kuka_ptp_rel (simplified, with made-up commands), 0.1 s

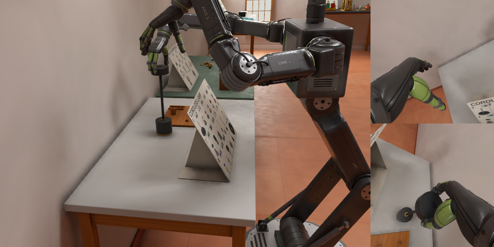R joints 95 39 -86 64 111 -67 -35, 617 -204 319, 0 0 -100, 53 85 0, 72, tips 15 3 124, 24 90 126, 6 91 126, -10 43 56, -22 42 51. L joints 87 30 -36 89 52 -115 34, 550 215 484, 0 0 -100, -100 0 0, 96, tips 15 12 123, 21 -106 124, 4 -106 125, -13 -107 122, -28 -104 102. Torso joints 470. Base. Camera 433 1318 708, 5 -92 -40, -100 -4 -3

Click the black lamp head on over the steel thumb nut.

R: PTP_REL {A1 -0.48, A2 0.03, A3 0.04, A4 0.05, A5 -0.15, A6 0.36, A7 -0.16}
R: GRIP(57.5)
R: SET_thumb({thumb_x -1.6, thumb_y -6.7, thumb_z 1.8})
R: SET_index({index_x -0.7, index_y 3.8, index_z 0.0})
R: SET_middle({middle_x 1.0, middle_y 3.7, middle_z 0.6})
